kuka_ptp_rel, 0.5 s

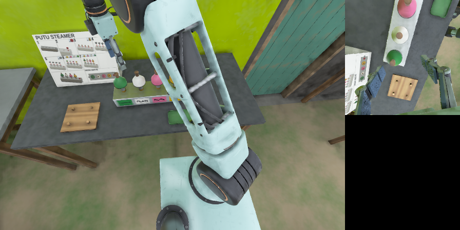R joints -39 35 -8 71 5 74 89, 512 327 1120, 1 1 -100, -85 -53 -1, 90. Torso joints 411. Base. Head -5 60. Camera -14 129 1530, 49 -4 -87, -8 -100 0

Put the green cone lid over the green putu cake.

PTP_REL {A1 0.42, A2 -2.01, A3 -0.15, A4 3.21, A5 -0.12, A6 -0.94, A7 -0.80}
